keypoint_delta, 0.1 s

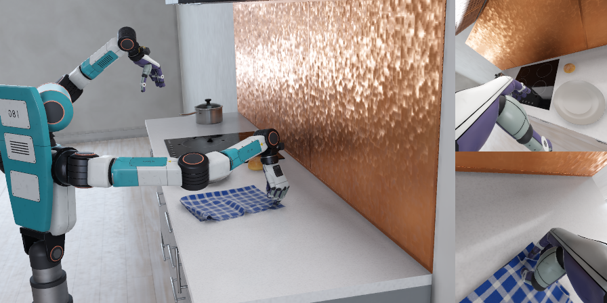R 130 679 1863, -28 91 31, 60 42 -68, 9, tips 15 28 121, 15 67 122, 6 36 86, -8 31 78, -18 32 70. L -309 301 2175, 0 100 0, -56 0 -83, 93, tips 15 10 122, 21 -103 119, 4 -105 123, -13 -106 119, -28 -102 98. Camera 1615, -1 26 97, 100 5 0

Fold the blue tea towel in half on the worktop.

R501500498502502498497498504t500500501i500501500m500500501r500500500l500500501 L500500500500500499499500500
